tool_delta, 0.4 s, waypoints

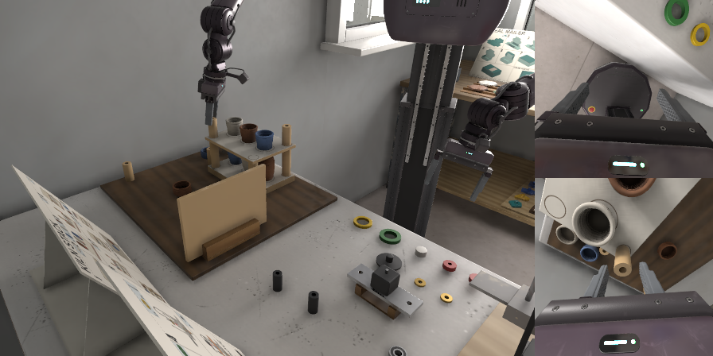R -179 419 1135, -17 99 2, -13 0 -99, 49. L 483 533 889, -26 96 -11, -90 -20 40, 110. Base. Camera 1322, -1 49 87, 100 1 0

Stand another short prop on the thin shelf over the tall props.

R488489459503510524504 L500500500 B500500500
